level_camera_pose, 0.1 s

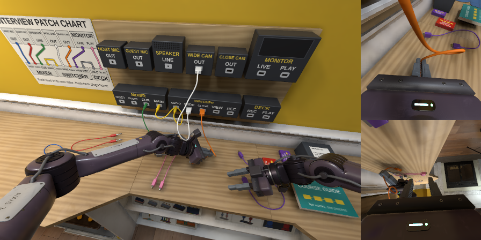R 185 553 252, -81 57 11, -14 0 -99, 40. L 134 608 406, 80 57 20, 25 0 -97, 3. Base. Head -2 44. Camera 655, 0 70 72, 100 0 0
R546638313419557511486500401040 L533652351580557520525500403003 B500500500 E500500

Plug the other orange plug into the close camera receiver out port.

L533652351580557520525500403000
